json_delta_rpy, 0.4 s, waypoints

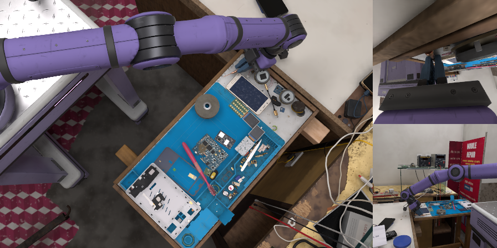R 635 538 21, -23 -54 -81, 92 -38 -1, 6. Camera 737 156 933, -12 13 -98, 73 68 1

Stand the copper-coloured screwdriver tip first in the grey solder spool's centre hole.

{"arm": {"position": {"x": -0.8, "y": -0.5, "z": 1.8}, "grip": 0.00}}
